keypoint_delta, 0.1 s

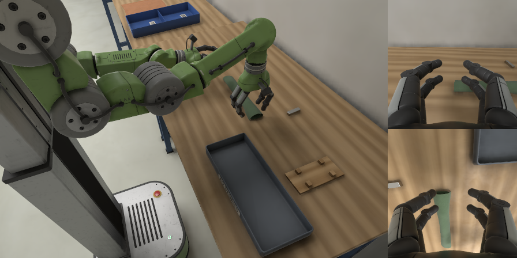R 147 567 615, 0 100 -1, -95 0 -32, 61, tips 19 -38 146, 18 38 146, -18 38 146, -18 -38 147. L 58 527 866, 91 26 32, 33 1 -95, 40, tips 18 28 147, 18 -28 147, -18 -28 147, -18 28 146. Base. Camera 1498, -6 73 68, 100 8 0

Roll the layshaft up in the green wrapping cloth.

R499502507506499502497499499t500500500i500501501m500501500r500499500 L498502503501500493500500502t500500500i500500500m500500500r500500500 B500500500
